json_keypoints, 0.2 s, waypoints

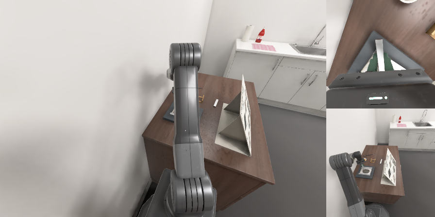R 641 199 65, -1 0 -100, 61 -79 -1, 16. Base. Head 22 42. Camera -90 33 660, 69 28 -67, 38 -93 0
{"arm": {"points": [642.2, 198.7, 185.0, 630.5, 213.4, 65.1, 652.5, 184.8, 64.9]}, "base": [0.0, 0.0, 0.000], "head": [0.386, 0.734]}

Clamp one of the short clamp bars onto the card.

{"arm": {"points": [628.9, 203.7, 186.3, 623.3, 212.9, 66.3, 633.2, 195.1, 66.2]}, "base": [0.1, 0.1, 0.000]}
